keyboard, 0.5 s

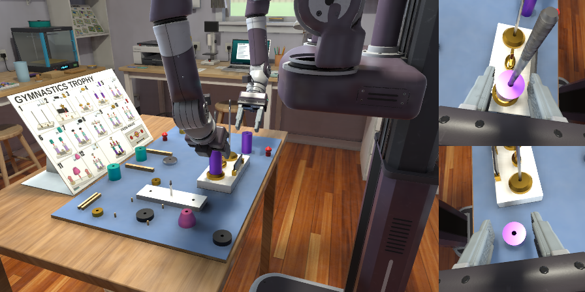R 93 367 1000, -24 71 -66, -94 0 33, 54. L -8 361 786, 24 70 67, 94 0 -34, 49. Base. Camera 471, 0 40 92, 100 0 0

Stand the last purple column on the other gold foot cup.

L> a2 r5 s3
